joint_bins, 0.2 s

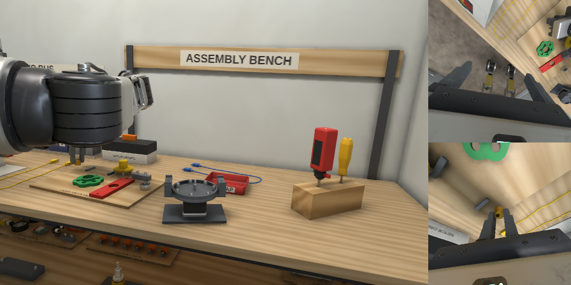R joints 93 14 -102 55 -84 70 11, 612 -84 901, 18 11 -98, -50 86 0, 18. L joints 113 24 -83 80 -71 109 -119, 455 98 1138, 0 0 -100, 0 -100 0, 110. Torso joints 379. Base. Camera -356 -295 1176, 94 -26 -22, -25 -97 5

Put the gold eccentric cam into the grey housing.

129 128 129 129 128 129 129 1 128 128 128 128 128 128 128 255 128 128 128 128
